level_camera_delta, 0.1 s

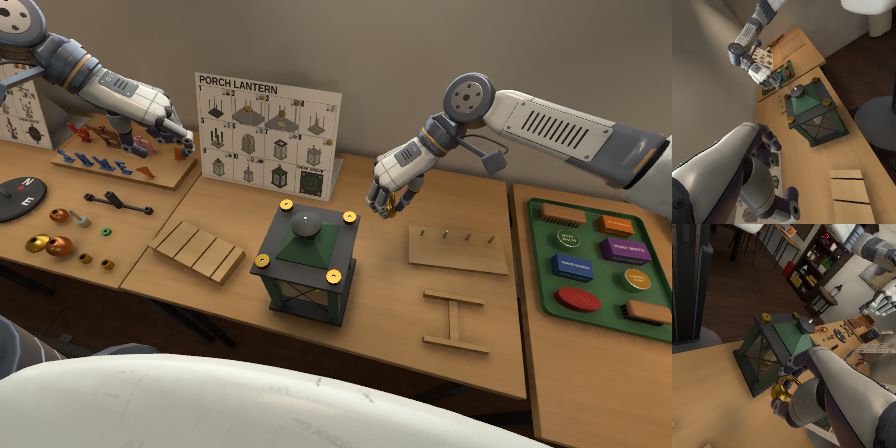R 108 451 353, -2 100 -2, -95 -2 -32, 18, tips 15 30 124, 24 63 125, 7 64 125, -10 43 56, -22 42 51. L -293 347 387, 0 100 0, -100 0 -1, 37, tips 15 -11 113, 15 -82 113, 6 -43 74, -10 -40 66, -22 -39 60. Base. Head 14 55. Camera 1451, 0 82 57, 100 0 0

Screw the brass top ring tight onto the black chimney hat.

R480457485499481500485t501509498i499495498m500496499r499499500l501500501 L500500500500500500501t500500500i500500500m500500499r500500500l500500500 B500500500
